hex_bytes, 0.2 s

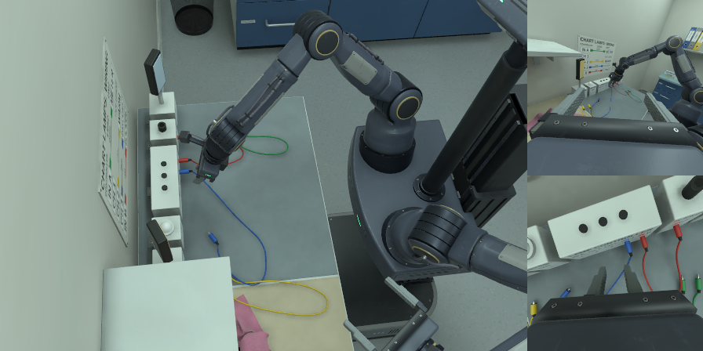R -127 1254 707, -38 93 4, 11 1 99, 32. L 252 1014 283, -68 7 73, 72 -12 68, 110. Base. Camera 1348, 4 87 49, 100 -4 0

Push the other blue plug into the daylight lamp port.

7115E47B86E8809ACBB507FD7F87FA800800800000800800800
